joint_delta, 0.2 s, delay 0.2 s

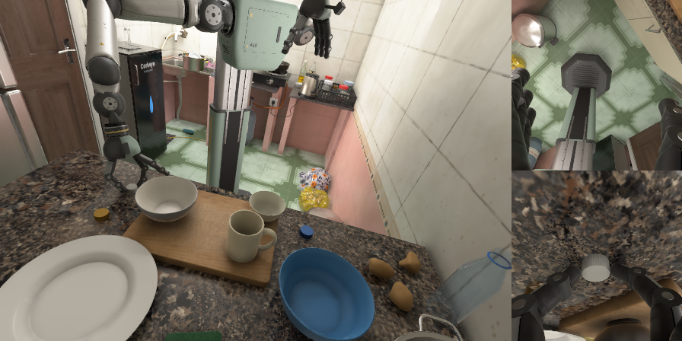R joints 7 92 -38 90 -38 5 -9, 449 -609 21, 35 6 -93, -18 98 0, 30, tips 0 -26 145, 23 102 129, 0 22 147, -23 102 129. L joints 149 -8 -123 83 -55 63 -87, 479 -82 428, 0 0 -100, 0 -100 0, 126, tips 0 76 145, 23 -74 147, 0 -74 147, -23 -74 147. Torso joints 856. Camera 1101 -650 509, -67 50 -55, 51 85 15

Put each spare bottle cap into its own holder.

R501504500502499502502481t500504500i500499501m500495499r500499501
